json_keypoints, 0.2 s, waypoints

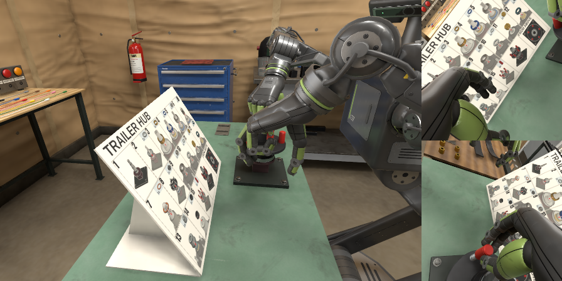R 374 138 174, -5 3 -100, 49 87 0, 9, tips 15 33 124, 25 58 126, 7 56 125, -10 43 56, -22 42 51. L 386 366 202, 0 -1 -100, -91 41 0, 60, tips 15 -9 124, 24 -84 125, 6 -84 125, -10 -41 66, -22 -39 60. Base. Camera 428 748 423, 16 -89 -43, -99 -17 -2
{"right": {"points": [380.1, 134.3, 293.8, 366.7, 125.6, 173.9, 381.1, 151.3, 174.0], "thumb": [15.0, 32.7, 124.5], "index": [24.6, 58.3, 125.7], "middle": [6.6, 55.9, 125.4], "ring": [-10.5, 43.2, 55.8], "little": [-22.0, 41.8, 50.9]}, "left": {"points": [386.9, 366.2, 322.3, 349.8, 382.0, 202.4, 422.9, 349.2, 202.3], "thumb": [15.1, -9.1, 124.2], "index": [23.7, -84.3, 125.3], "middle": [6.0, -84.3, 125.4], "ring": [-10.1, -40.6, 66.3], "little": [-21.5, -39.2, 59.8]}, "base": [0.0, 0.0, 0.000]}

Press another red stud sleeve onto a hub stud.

{"right": {"points": [380.0, 134.3, 286.1, 368.7, 129.8, 166.3, 378.5, 147.3, 166.3], "thumb": [17.5, 44.6, 121.3], "index": [22.6, 49.8, 122.7], "middle": [6.2, 52.3, 123.5], "ring": [-10.7, 43.5, 55.5], "little": [-21.4, 41.0, 51.1]}, "left": {"points": [386.8, 366.3, 322.3, 349.7, 382.1, 202.4, 422.9, 349.3, 202.3], "thumb": [15.2, -9.1, 124.2], "index": [24.1, -84.2, 125.1], "middle": [6.0, -83.8, 125.3], "ring": [-10.2, -40.6, 66.4], "little": [-21.3, -39.2, 59.8]}, "base": [0.1, 0.2, 0.000]}
